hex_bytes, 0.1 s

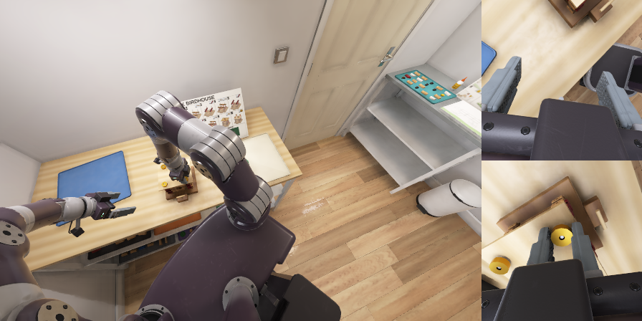R -270 760 360, 0 100 0, -7 0 -100, 25. L -471 682 216, 28 88 39, 81 0 -58, 94. Base. Head -52 59. Camera 891, 0 85 52, 100 0 0

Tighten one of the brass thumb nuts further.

800800800800800800D63800800800800800800009800800800800800
